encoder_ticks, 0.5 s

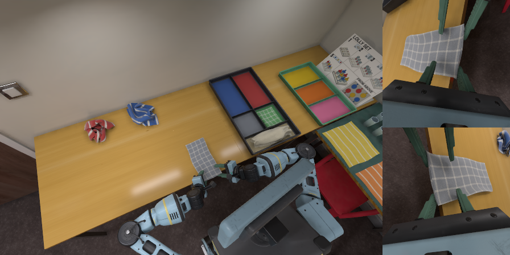R joints 111 44 -88 135 -138 61 -1, 464 -48 832, 50 51 -69, 81 0 59, 48. L joints 113 44 -90 136 -138 60 1, 463 47 833, 50 -52 -69, -81 0 -59, 49. Torso joints 298. Base. Camera 264 260 1943, 41 -22 -89, -41 -91 4
3308,2551,1047,3589,482,2741,2042,48,3331,2549,1023,3591,478,2732,2063,49,298,0,0,2048

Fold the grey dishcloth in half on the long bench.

3331,2550,1065,3597,519,2758,2040,44,3361,2550,1029,3599,512,2739,2066,46,299,0,0,2048
